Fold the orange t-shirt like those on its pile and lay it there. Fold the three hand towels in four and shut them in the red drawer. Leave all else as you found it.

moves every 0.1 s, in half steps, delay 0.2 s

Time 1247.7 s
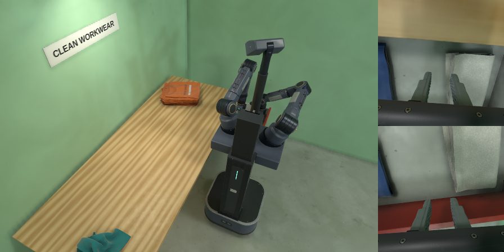C543 R646851654504600508542491590032e696745614 L608851672504600508542491590033e602717644

R511528526485500508500 L510528524485500508500
R512538532482500509500 L514536530482500509500
R515544533480500509500 L514542531480500509500
R512544532480500509500 L512544530480500509500
R512544530480500509500 L511546526480500509500
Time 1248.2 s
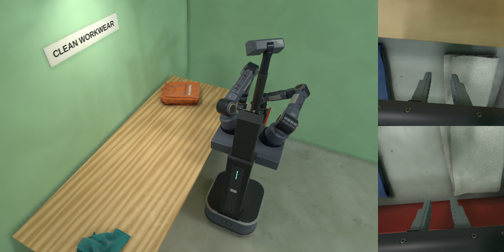C543 R648856659499600498542502591032e696753616 L610856677499600499542502591033e609726645

R511546528482500509500 L510546524482500509500
R514548531487500505500 L510548524487500505500
R516550531 L513550526494500501500
R512552524500500500500 L511552520
R508554516 L507552513
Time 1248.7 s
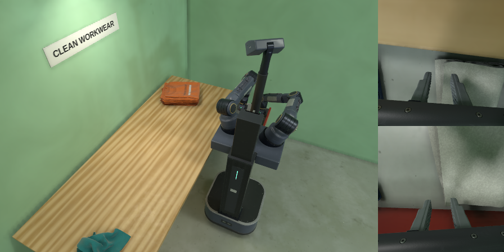C543 R652869667491598481541521589032e690771620 L613868684491598482541520589033e613746650

R504540507 L501540506
R500526502 L499528502
R500512500 L500512500
L500508498
hold
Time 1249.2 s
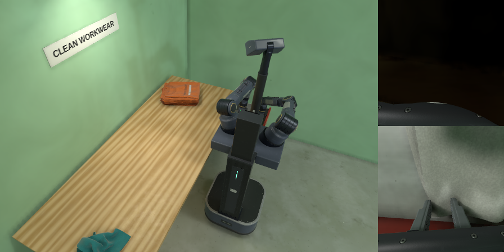C543 R654879671491598481541521589032e683780621 L614879687492598481541521589033e612758653

hold
R499508494 L499506494
R498508492 L497508488
R497506488e505510497 L496508485
R496506485 L493506479
R496508483 L492506477497500503497
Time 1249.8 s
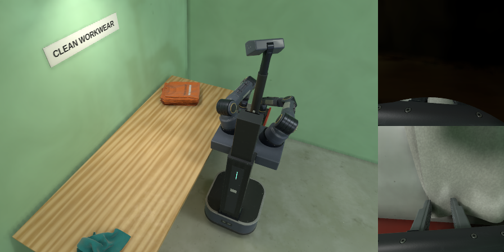C543 R654880671492598482541520589032e684780621 L615879687492598482541520589033e612758653

R496506483 L492508477
R496506485 L493508479
L494506483498500500509
R498498490 L495500487
R498488490 L495490489
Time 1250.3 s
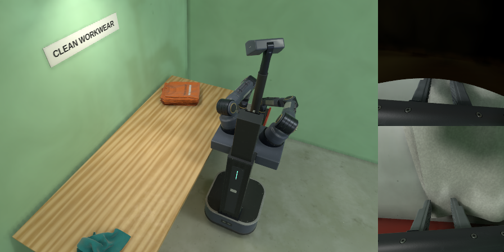C543 R653879669492598482541520589032e686780620 L614879684491598482541520589030e613756652

R498474490 L496474491
R497462488 L496460491
R494454483502500500500 L495452489501500498500
R490448476507500496500 L492448485507500496500
R485434467513500495500e538434486 L488436478513500495500
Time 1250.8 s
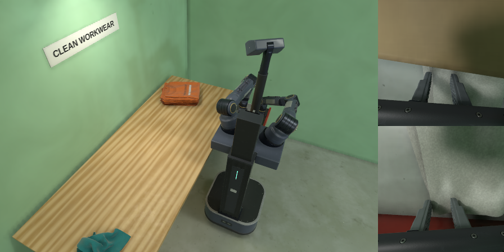C543 R652875668492598481541520589032e688776620 L613875682491598482541520589032e613751651

R483418459515500492500 L485420475517500494500
R483406459516500492500 L485406473516500492500
R483400465515500494500 L484402471515500492500
R486400469511500495500 L485402473511500495500
R487404472507500496500e512424474 L488404476510500498500
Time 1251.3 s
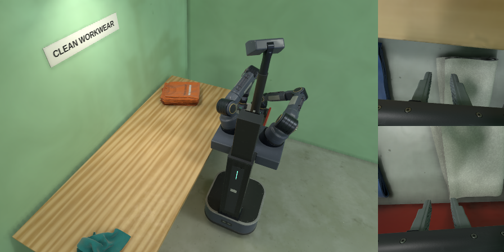C543 R649857660497600492541508591032e696756616 L610857677497600493542508590032e610729645

R491426480505500497500 L491424482506500499500
R495454487 L494450485
R497478495 L498478492500500500500
R498492499500500500500
hold
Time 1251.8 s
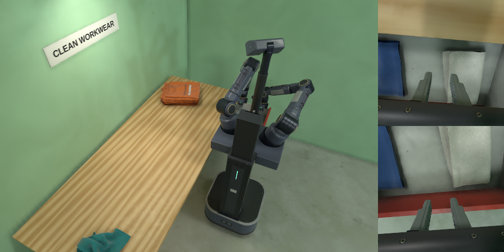C543 R646837654500600500542500591032e698738611 L608836672500600500542500591032e604709634

hold
hold
hold
R501500498
hold
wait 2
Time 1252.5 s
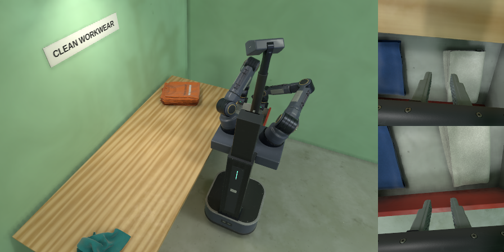C543 R646836654500600500542500591032e698738611 L608836672500600500542500591032e604708634

R499482496 L495482497
R499462494 L493462496
R499438490 L491438496
R499422488e510460475 L486422495
R499414488 L484414494
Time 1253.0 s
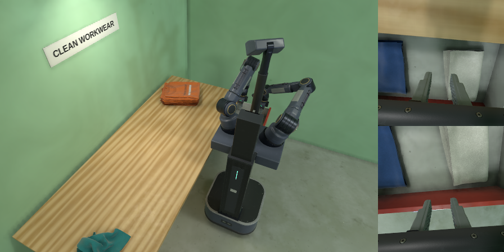C543 R646831653500600500542500591032e698735609 L607831672500600500542500591032e603706632

R499416488 L484414494
R499416490 L486416493
R499416488 L486416495
R499414488e502462468 L486414493
R498418486e503468470 L486420493
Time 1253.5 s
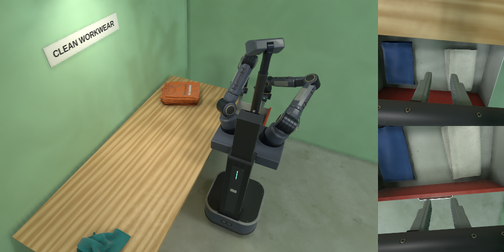C543 R646809651500600500542500591032e700723602 L603809670500600500542500591032e595693620

R499436490 L490438494
R500458492 L493458496
R499480496 L495480497
hold
hold
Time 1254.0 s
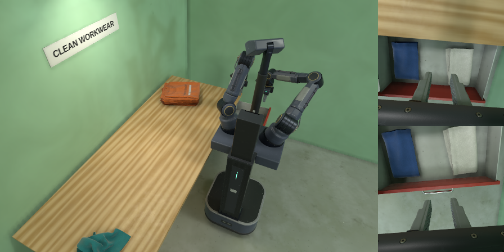C543 R646794648500600500542500591032e700715595 L601793669500600500542500591032e587686610

hold
hold
hold
L502500500
hold
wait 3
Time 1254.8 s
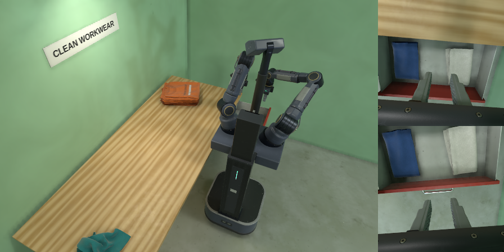C543 R646793648500600500542500591032e700715595 L601793670500600500542500591032e587686609

B498502503
B495506509
L497498497 B491511516
B487516522
B483521529
B479525536
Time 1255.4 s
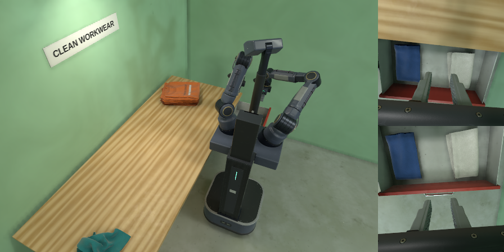C543 R640793649500600500539500592032e696715597 L594793668500600500539500592032e583686608

B476529541
B472533548
B469537554
B466539559
B462543563
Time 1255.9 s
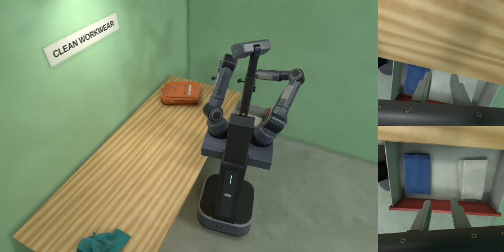C543 R607793648500600500525500597032e672715604 L559793661500600500526500597032e559686600

B459546569
B456549573
B455551576
B453553578
B451554581
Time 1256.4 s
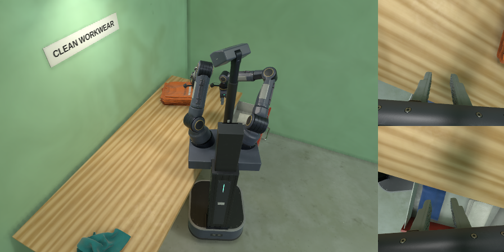C543 R555793636500600500501500600032e630715609 L505793637500600500502500600032e521686579

B449556584
B447558587
B448558586
B446559588
B447558587
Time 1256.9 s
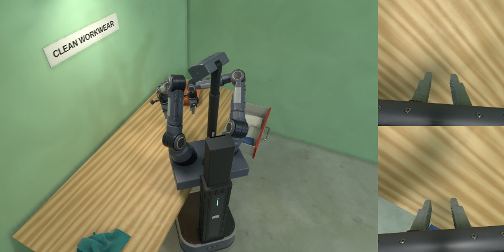C543 R497793605500600500472500596032e578715601 L448793591500600500473500596032e481686541

B446558588
B449556585
B450555583
B450555583
B453552577
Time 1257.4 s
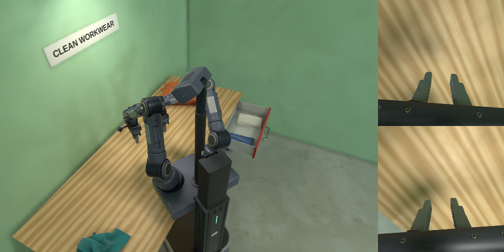C543 R448793556501600500444500583032e527715577 L407793528500600500445500583032e453686490

B454552576
B457548571
B459546569
B462542563
B465540559
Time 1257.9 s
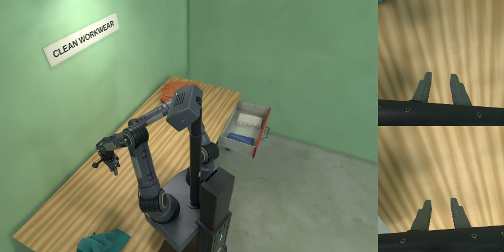C543 R420793502501600500424500565032e489715542 L387793464500600500424500565032e442686439

B469536553
B473532547
B477528540
B480524534
B483520529
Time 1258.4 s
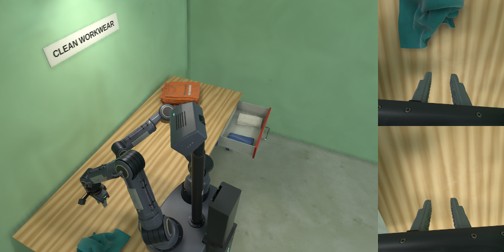C543 R409793460501600500413500549032e468715511 L385793416500600500413500550032e443686400

B488515522
B492511516
B495506508
hold
hold
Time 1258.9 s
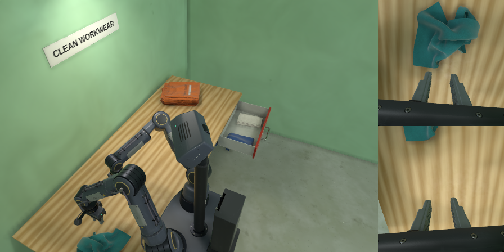C543 R407793441500600500409500542032e461715495 L386793396500600500409500542032e446686383

hold
hold
hold
R506500484 L497500486500506500500
R512504466 L489500472500512500500
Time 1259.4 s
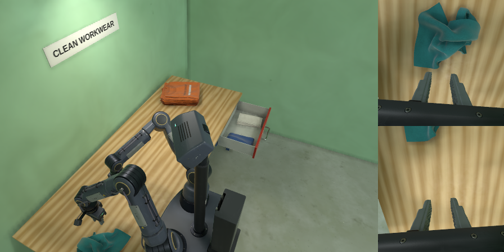C543 R407793441500600500409500542032e461715495 L386793396500600500409500542032e447686382

R515508447500502502500 L483504457500520502500
R515514438 L478506448502524501500
R516520434500502502500 L479512441502528501500
R516526434500502502500 L479516441500530502500
R518532433500502502500 L484522444500530502500
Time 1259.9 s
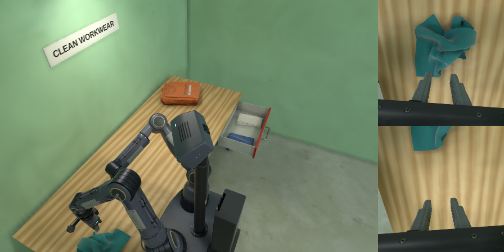C543 R410796430499600500410499543032e457714490 L382795387500600501416499555032e443686377

R517536436500502502500e463518460 L486524446500530502500
R514540441500502502500e463522460 L487528450502530501500
R510544444500502502500e462522458 L490532451502532501500
R508544450500502502500e466522457 L491536457500530502500
R506546453500502502500e466524457 L494538460500530502500
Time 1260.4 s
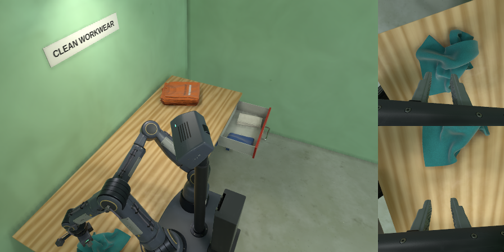C543 R414805414498600501410498544032e448717479 L378801373499600503435497576032e435687368

R505552455501500504500e468528457 L495544464500530502500
R504556458 L497550466502530501500
R503564462501500504500 L500566469502530501500
R501570465501498504500 L502578468502530501500
R499568471501498504500 L504578476502526501500
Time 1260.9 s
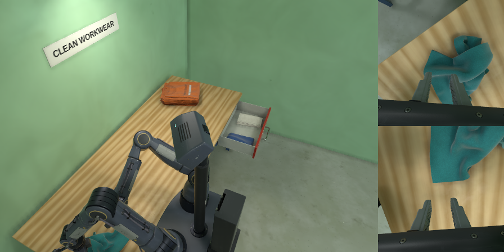C543 R414819402496600502411496545032e440724468 L376813363499600504458496590032e426691362

R501562479 L508572482502522501500
R500548485e482534480 L507556488502518501500
R499534490500500502500e486528487 L506542490502512501500
R501518496 L503520495
L504506499500502502500
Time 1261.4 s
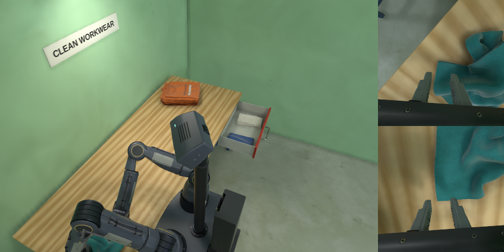C543 R414835396494600503410494544032e434732458 L377832357499600507477493597032e412702356

hold
hold
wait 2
R502506500 L502506501
R502514500500498500500 L502516501500502500500
R504524501 L500530502
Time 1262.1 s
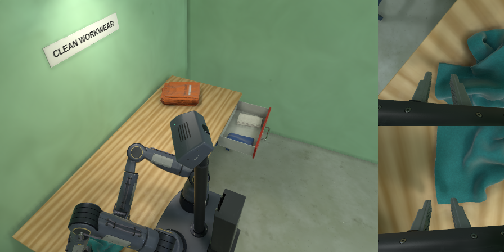C543 R414836396494600504410493544032e433734457 L377833357498600507479493597032e410703354

R505528503 L500538502500504500500
R503532503500498500500 L501540506500504500500
R501532504 L501538504500504500500
R502524501 L501528504
R504516501 L500518502500502500500
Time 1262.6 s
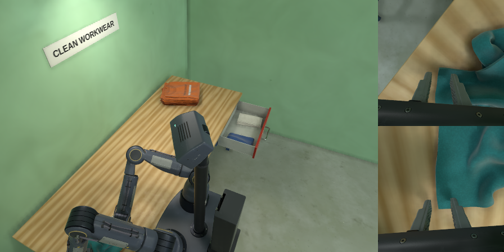C543 R414842396494600504410493543032e432738456 L377841357499600507481493598032e405709354

L501506504
hold
hold
R500506502500498500496 L501504504500500502496
R499506504500498502491 L501504506502500501492
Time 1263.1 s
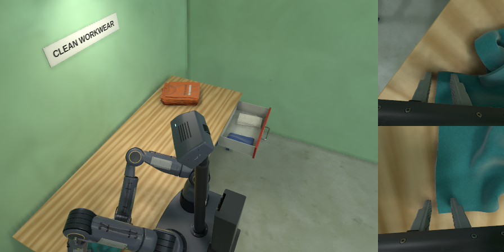C543 R414845396494600504410493543032e431740455 L376845358499600507482493598032e402713354

L500504508
R497506505500500502487 L501504510502500500488
R495504505 L501504510
R497504505500500502496 L501504506502500500496
L501504506
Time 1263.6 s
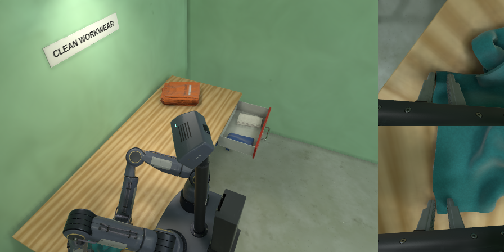C543 R413845396492600503410492542020e431739455 L376845359499600508482492598020e402713354

R499504504502500501496 L501504506500500502495
R497506505 L502504508500500502500
R499506504500500500497 L503504505502500500496
R497506505500500500500 L503504505
R497506505500500502497 L503504505502500500497
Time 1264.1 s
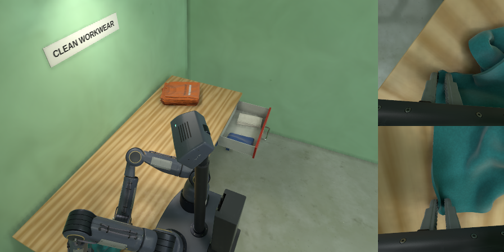C543 R412845397491599505410490542009e431739454 L376845360498600510482490598009e402713353

hold
hold
hold
hold
R501506504500500500490
hold
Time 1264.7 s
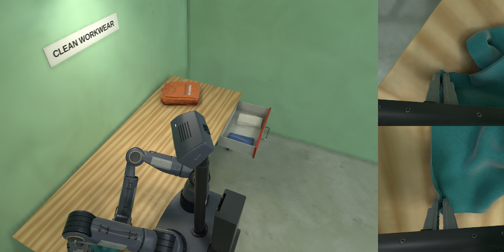C543 R412845397490599504410489542006e431739454 L376845361498599511482489598004e402713352

hold
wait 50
R499488504 L504486501500496500500
R498468507500502500500e506486515 L505466503500492500500
R497446511e512472522 L503444503500486502500
R498430515500502502500e518458522 L500428502502482501500
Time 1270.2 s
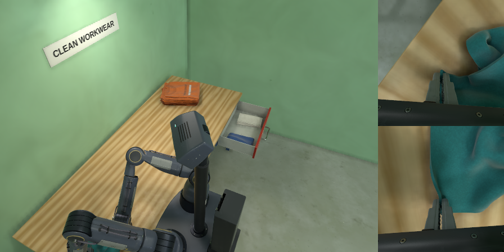C543 R411844397490599505410489542003e431738455 L376843361498599511480489597004e403712352

R495416520503504503500e523450527 L499416502502480501500
R495416522 L497414505502480500500
R492414525500504502500 L498412507502478500500
R492416525500502502500 L496414507502478501500
R492416527503502503500 L496416509502478501500
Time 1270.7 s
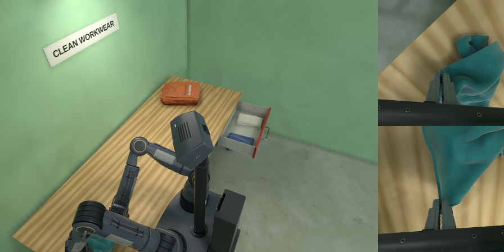C543 R409825402488599506411487544003e436727461 L375824362495599512465487593004e415699354

R491418531e531462531 L495418514502478501500
R489416538e534466537 L495418520502478501500
R488418540500500502500e536468536 L496420526502480501500
R486420543501500504500e537468532 L498420532502480501500
R485418545e537468532 L497418536502478501500
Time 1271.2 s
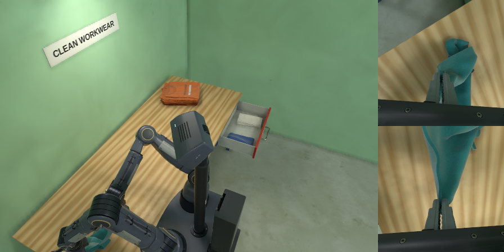C543 R406803410487599507412485545003e445716470 L373803365491599513448484584004e431688354

R486422549503500503500e537472530 L497422538500478502500
R486424551 L498424540500478502500
R486426551 L497424544502478501500
R485424553501502504500 L497424546502478501500
R489428552 L499428544502480501500
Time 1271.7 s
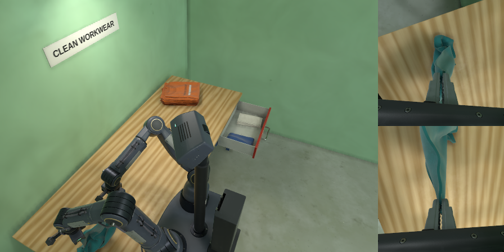C543 R402783422484598508412482544003e455708478 L372783374487598513433482572004e443683353

R491430554503500503500 L501428543502482501500
R492430556 L500428548502482501500e520494513
R490432558503498503500 L500432549502484501500
R491432560e530492521 L501436553500484502500
R491432562501498504500 L502436557501484504500
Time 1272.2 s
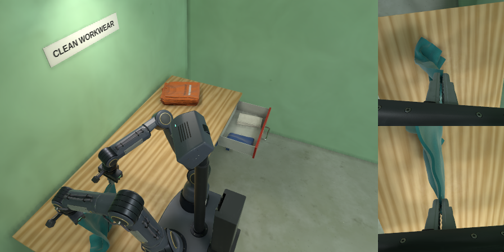C543 R399765435482598509412480544003e465702483 L371764386484598512422480559004e450681353

R494436566 L503436559501486504500
R498436565503498503500 L505438559503486503500
R500436566503498503500 L507438560502486501500
R500436564503498503500 L507438560502486501500
R502434564 L507436560500488502500
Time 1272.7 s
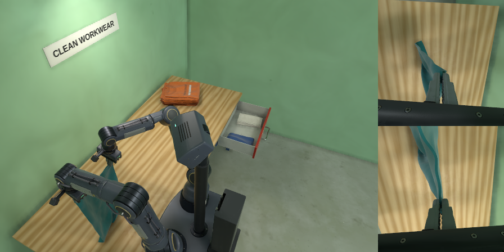C543 R397748452480597510412477542003e473700488 L371748401480597511415477548004e453680359

R506432563501500504500 L507434558501492504500
R510432562e519496510 L507432558
R509436560503500503500 L508434554502498501500
R508442554 L507440550
R508450546 L505448542
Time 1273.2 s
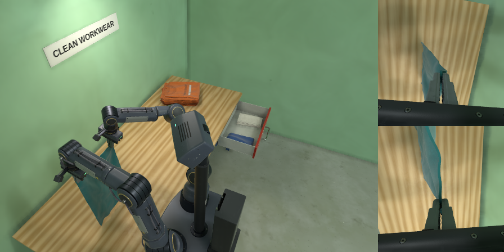C543 R398731468477597510412475541003e480697490 L373731416477597510412475541004e454681369

R508462533 L506462531500500502500
R506472523 L505474521
R505484511 L505484511
hold
R501498498
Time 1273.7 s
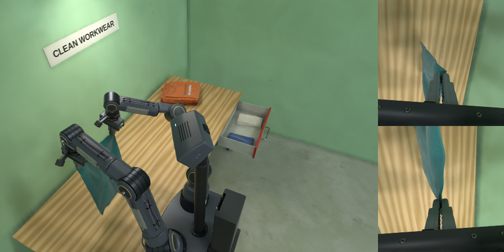C543 R399721478477597511412475541003e481696490 L374721425477597511412474541004e451683377

R501498498500500502500
hold
hold
hold
hold
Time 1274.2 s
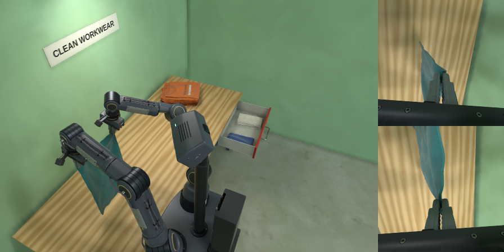C543 R399721478476597511412474541003e482696490 L374721425477597511412474541004e451683377

R501498498 L501498496
R501498496
hold
hold
hold
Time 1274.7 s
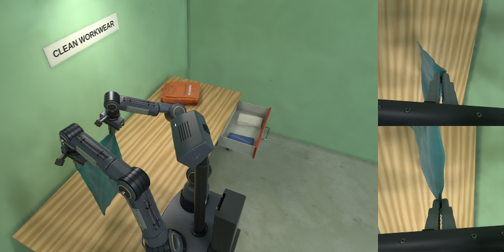C543 R399721478476597511412474541003e482696490 L374720425477597511412474541004e451683377

hold
hold
hold
hold
hold
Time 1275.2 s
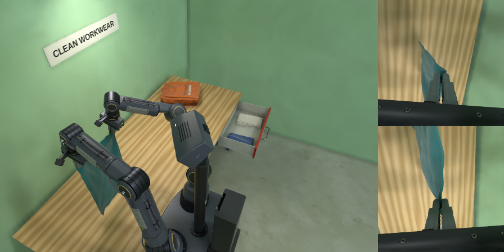C543 R399721478476597511413474541003e482696490 L374720425477597511412474541004e451683377

hold
hold
hold
hold
hold
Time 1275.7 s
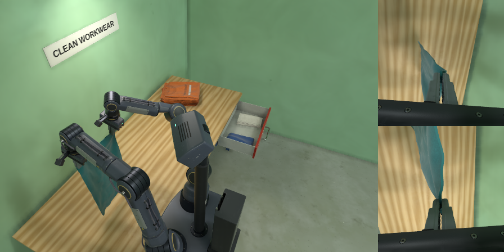C543 R399721478476597511413474541003e482696490 L374720425477597511412474541004e451683377

hold
R498510500 L498512499
R493524504500500502500 L494526500502500501500
R491540506503500503500 L490542501503500503500
R495550505503500505500 L492548500
R499554502501500506500 L496554499501500506500
R502558500501500506500e518506522 L500558498501500506500
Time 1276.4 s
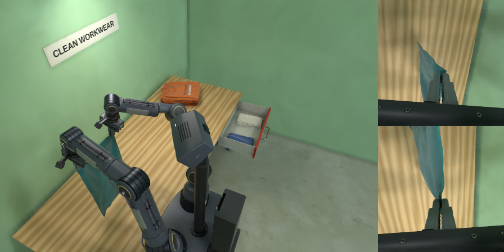C543 R397726479476596512413473541003e482697491 L372726425476596512413473541004e451683376

R511560495504500507500e526504520 L511560493504500507500
R522560490504500507500e538496513 L522560488504500507500
R531554486503500505500 L531554484504500507500e531490476
R535548485501500504500 L533548483
R537548482 L537546482
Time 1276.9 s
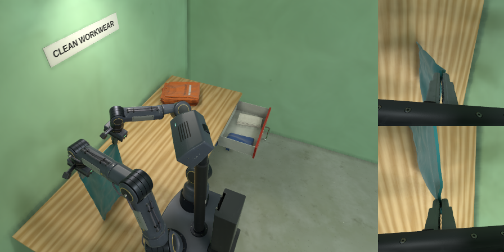C543 R399741479471595514414467540003e489697495 L373741425471595514414468540004e455681372

R541544481500500502500 L540544479
R544542478 L545540476500500502500
R550540477 L549540475
R552538476 L550538477
R552536476 L549538475
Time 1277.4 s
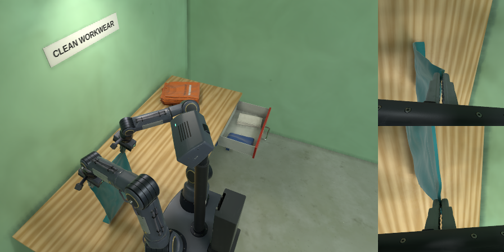C543 R408754474468594515415465540003e499694494 L382753420469594515415466540004e462679365

R554538476 L553538474
R553538474 L555538473
R551538474e530490482 L553538474
R549538475 L549540475
R550540477500500498500 L547540475500500498500
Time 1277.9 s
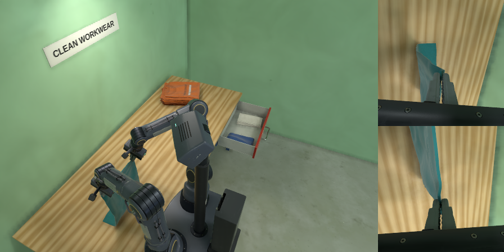C543 R421764468468594515415465540003e510689489 L395763414469594515415465540004e466678356

R548540477 L547540475
R548542477499500496500 L548542477499498496500
R548542477 L548542477
R548542477497500497500 L548542477497500497500
R548540477 L548542477
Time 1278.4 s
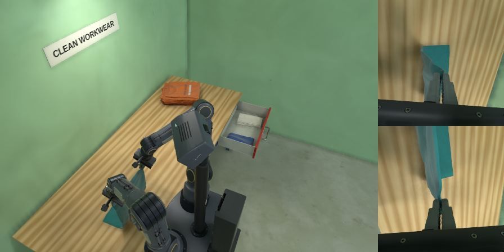C543 R433774463470594515415466540003e516687484 L407774408470594515414467540004e468679349

R546540478499500496500 L548542477499500496500
R548544477 L548542477499500496500
R546544480499500496500 L546540480
R546542480 L546542480498500499500
R541536481498500499500 L542538479499500496500
